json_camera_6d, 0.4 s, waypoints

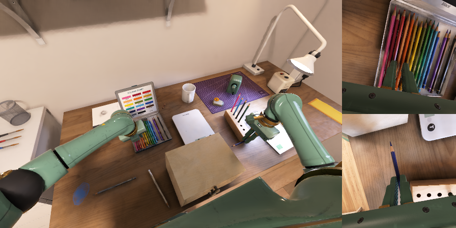R 334 113 612, -22 69 69, -38 -71 59, 6. L -160 111 687, 7 39 92, 89 -43 11, 12. Base. Head -22 50. Camera 627, 0 -64 -77
{"right": {"position": [0.334, 0.113, 0.612], "rotation": [-0.898, 0.127, -0.422, -0.379, -0.712, 0.591], "gripper": 0.006}, "left": {"position": [-0.160, 0.111, 0.687], "rotation": [-0.440, -0.815, 0.377, 0.895, -0.433, 0.109], "gripper": 0.012}, "base": [0.000, 0.000, 0.000], "head": [-0.387, 0.873]}

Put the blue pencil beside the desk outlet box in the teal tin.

{"right": {"position": [0.333, 0.100, 0.598], "rotation": [-0.904, 0.115, -0.412, -0.362, -0.717, 0.596], "gripper": 0.000}, "left": {"position": [-0.161, 0.103, 0.675], "rotation": [-0.440, -0.816, 0.376, 0.895, -0.433, 0.108], "gripper": 0.012}, "base": [0.000, 0.000, 0.000], "head": [-0.387, 0.873]}
